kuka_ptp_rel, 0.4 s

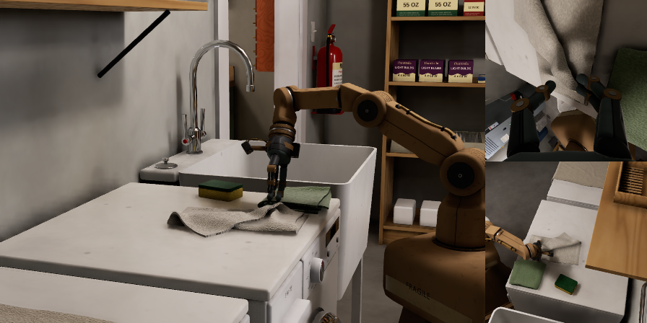R joints 60 53 43 -5 115 32, 355 -267 57, 39 41 -82, -54 -62 -57, 28, tips 0 -22 122, 10 21 123, -10 21 123. Torso joints 335. Camera 1028 967 415, -43 -88 -20, -90 44 -1

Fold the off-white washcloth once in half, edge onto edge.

PTP_REL {A1 -7.95, A2 -5.58, A3 -2.02, A4 -5.32, A5 -6.41, A6 -3.99}
